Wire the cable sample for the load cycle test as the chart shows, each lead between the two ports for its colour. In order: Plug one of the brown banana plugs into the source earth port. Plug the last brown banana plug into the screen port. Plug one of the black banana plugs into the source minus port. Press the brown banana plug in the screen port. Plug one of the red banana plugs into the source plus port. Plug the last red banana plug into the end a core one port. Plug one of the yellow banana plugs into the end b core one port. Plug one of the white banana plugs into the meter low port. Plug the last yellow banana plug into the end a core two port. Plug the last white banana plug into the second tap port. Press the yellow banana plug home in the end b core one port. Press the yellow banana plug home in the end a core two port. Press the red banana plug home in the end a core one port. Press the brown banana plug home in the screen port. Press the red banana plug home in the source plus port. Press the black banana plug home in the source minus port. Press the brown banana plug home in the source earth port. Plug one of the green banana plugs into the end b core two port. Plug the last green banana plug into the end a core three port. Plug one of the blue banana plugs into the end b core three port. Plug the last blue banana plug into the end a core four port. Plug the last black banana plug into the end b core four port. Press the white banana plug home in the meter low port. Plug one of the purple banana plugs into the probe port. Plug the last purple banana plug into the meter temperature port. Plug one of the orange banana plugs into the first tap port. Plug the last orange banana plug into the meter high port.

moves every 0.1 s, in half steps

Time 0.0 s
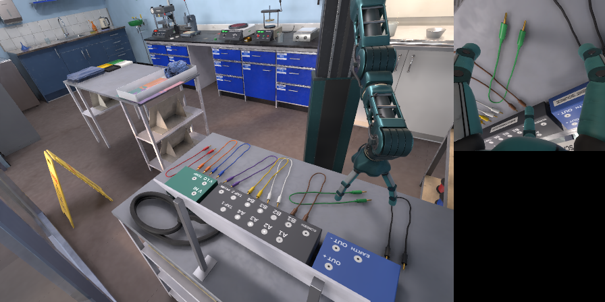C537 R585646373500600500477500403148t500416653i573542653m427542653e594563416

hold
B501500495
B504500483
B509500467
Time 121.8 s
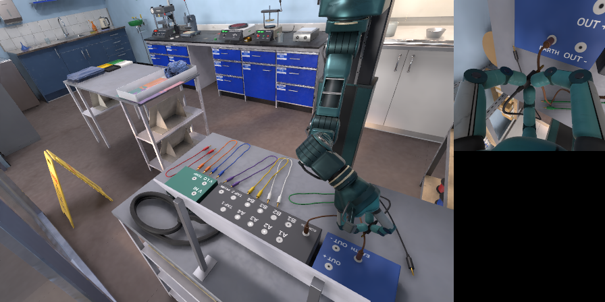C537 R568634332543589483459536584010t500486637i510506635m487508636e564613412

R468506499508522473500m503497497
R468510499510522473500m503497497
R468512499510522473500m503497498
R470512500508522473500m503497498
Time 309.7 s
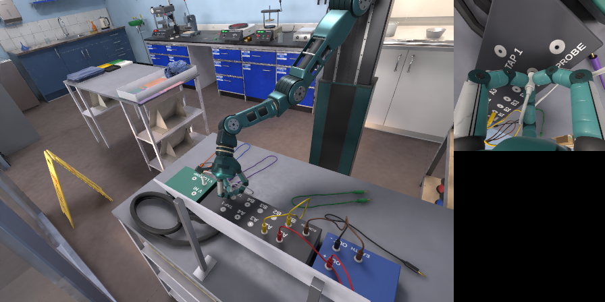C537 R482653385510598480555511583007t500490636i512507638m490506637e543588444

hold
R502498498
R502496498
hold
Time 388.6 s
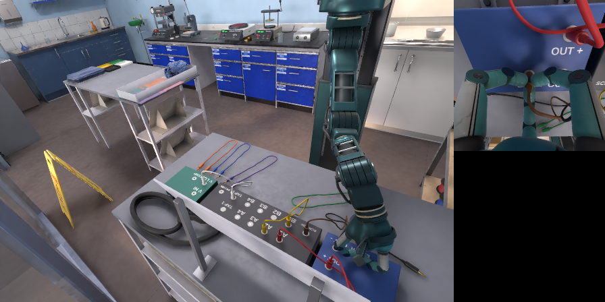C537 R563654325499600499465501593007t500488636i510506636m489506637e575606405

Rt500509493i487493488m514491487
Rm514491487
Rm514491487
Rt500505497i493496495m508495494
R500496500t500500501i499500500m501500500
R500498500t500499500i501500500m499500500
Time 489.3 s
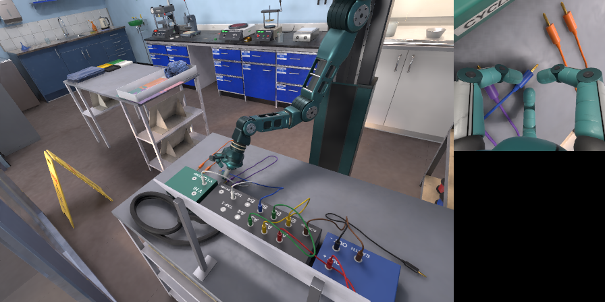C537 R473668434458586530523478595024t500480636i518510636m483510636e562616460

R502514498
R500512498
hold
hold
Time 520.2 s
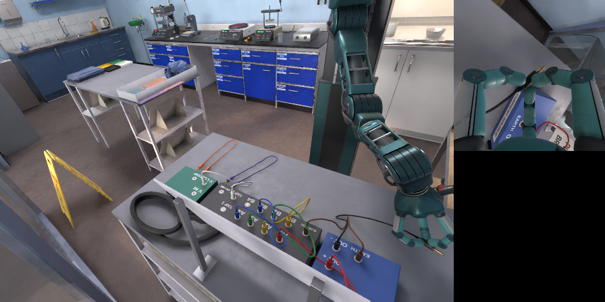C537 R600643325520584450444468424012t500486636i511506635m487508636e587594405

R493488542484530495500
R490488549485532493500
R488486551487532491500t500502499i499499500m502498498
R484482553491532489500m503497498
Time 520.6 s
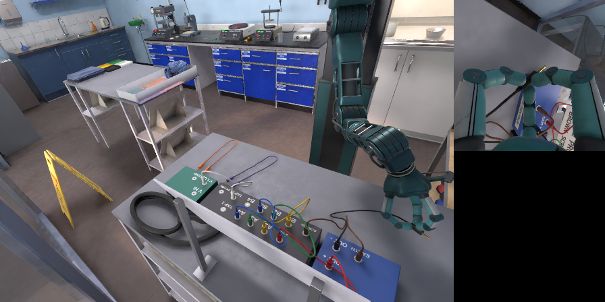C537 R598640334511578438427464442011t500486636i511506635m487508636e588611421

R480478557495534488500t500503499m503497498
R477476560499534486500i498499499m504497497
R473476560501532484500t500503498m504496497
R472478556501530484500m504496497
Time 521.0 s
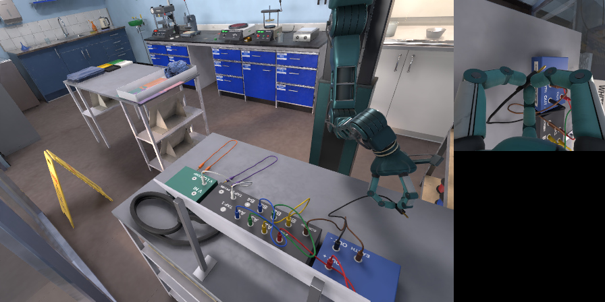C537 R593635347503576435411471463010t500486637i509505634m487507636e588619434

R470480554501532482500m504496497
R468480554501532482500m504496497
R466480553501530482500i501500501m503497498
R462480553501530482500m504496497
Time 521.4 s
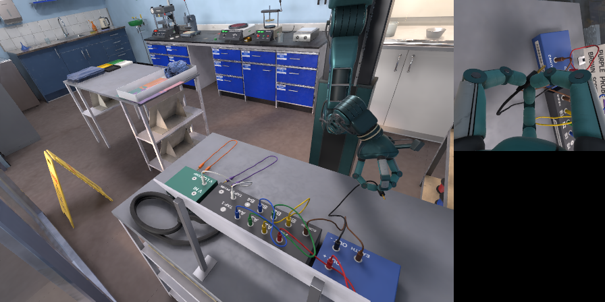C537 R587631357498576435403482482010t500486636i509505634m487507636e586624444

R460480553504532480500m504496497
R458480551506532480500m504496497
R456482547508530481500m504496497
R453484542507530483500m504496497
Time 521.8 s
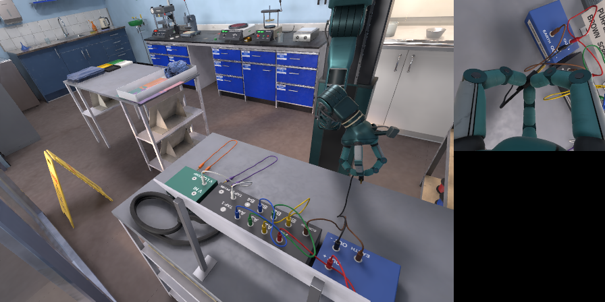C537 R577626370494579439400499508010t500486636i509505634m487507637e584626450

R451486540507532483500m504496497
R449486538507532483500i501500501m502497498
R447488534509530483500i501500501m502497498
R446490530509530483500i501500501m502496498
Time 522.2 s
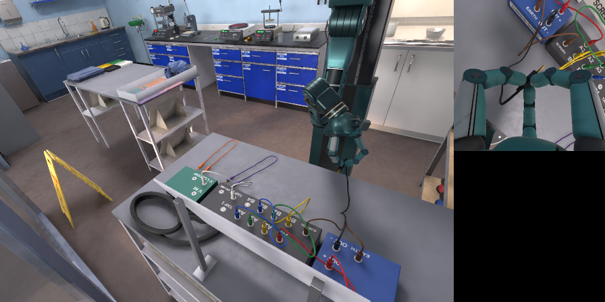C537 R566624379492583445405511531010t500486636i510506634m487507637e580626453

R446492526509530483500i501500501m502496498
R446494522509530485500m502496498
R442496520509532485500m502496498
R443498516511532485500i501500500m502497498
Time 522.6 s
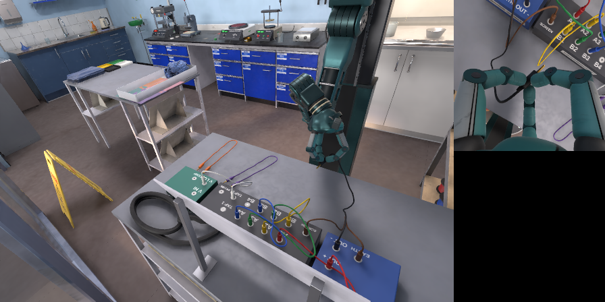C537 R554623384491588453417520552010t500486636i510506635m487507637e575624453

R443500512513530483500i501500500m502497498
R441502507513528483500m502497498
R439504505515528483500m502497498
R440504503518526481500m502497498
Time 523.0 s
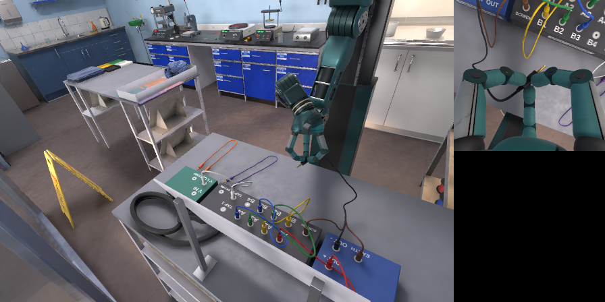C537 R542623387494593464433524571011t500486636i510506635m487507637e568621450

R442504499520524481500i500499500m502497498
R444508496520524481500m502497498
R446508494516524481500m502497498
R448510492510528481500m502497498
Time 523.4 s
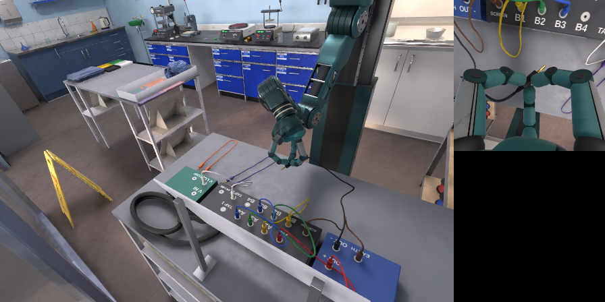C537 R531625387502597476449522583011t500486636i510506635m487507637e559616445

R452510492503530482500m502497498
R457512491499532484500i500499500m502496498
R459514489497532484500i500499499m503496497
R461514489497530482500i500499500m502496498
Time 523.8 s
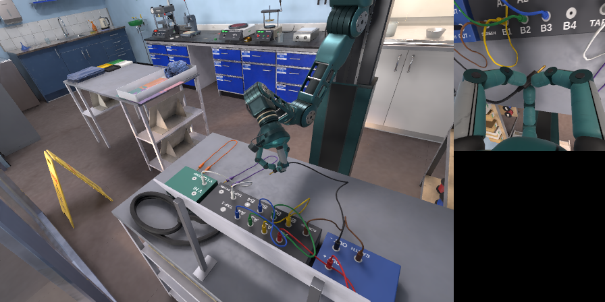C537 R520628384512596476475526593011t500486636i510506635m487507637e554613446

R461514487497530482500i500499500m502497498
R463516487495530482500i501499501m502497498
R463518487496530480500m502496498
R465520487496530480500i500499500m503496498
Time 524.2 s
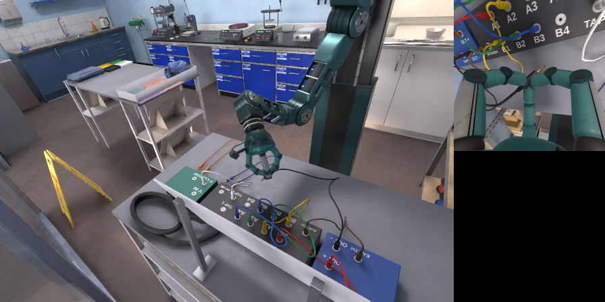C537 R512631382521593470501530595010t500486636i510506635m487507637e551612447

R467520487493530481500i500499500m502497498
R469520488493530481500i500499499m503496497
R471522490493530481500t500503498i499499499m503496497
R471524490492530479500t500502499i501499500m502497498
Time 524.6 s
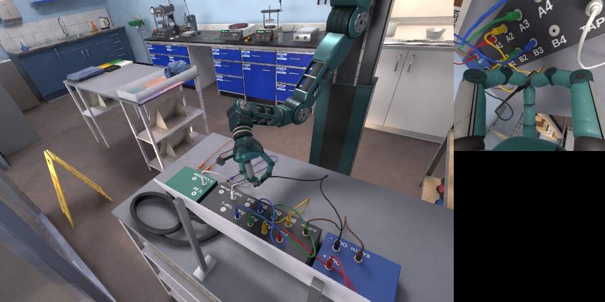C537 R505635379527588461526532591010t500486636i510506634m487507637e549611448

R471526488492528479500i501499501m503496498
R473528490492528479500i501500501m502497498
R475528492490528479500i499500500m503496497
R478528494490528479500m504498498
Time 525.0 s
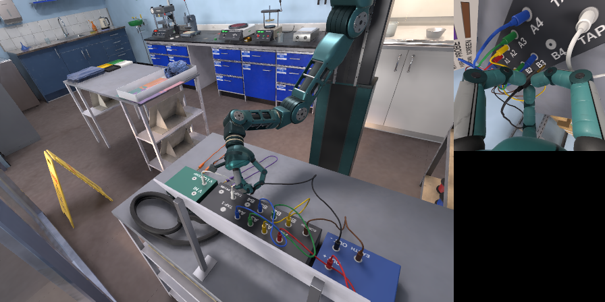C537 R500641376531580449550532581010t500486636i510506635m487507637e548611450

R480526494489526481500
R484530495493518489500
R488534497498508496500t500503498
R496524498
